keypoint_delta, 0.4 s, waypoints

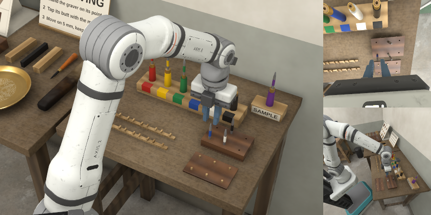R 128 932 969, 0 100 0, 87 0 -49, 19. Base. Camera 1039, 0 68 74, 100 1 0

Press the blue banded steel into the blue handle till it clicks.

R500513500501500500501500500 B500500500
